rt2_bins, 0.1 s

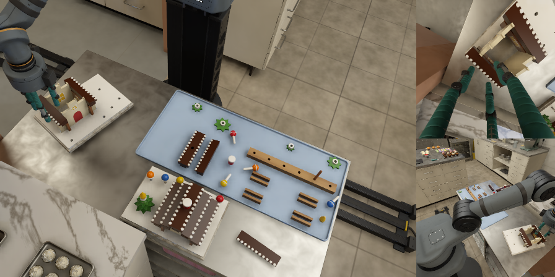R 667 -153 107, 1 -1 -100, -96 30 -1, 56. Base. Camera 1063 495 1008, -50 -15 -85, -42 90 8

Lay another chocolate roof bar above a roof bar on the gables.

0 128 130 141 128 128 128 143 128 128 128
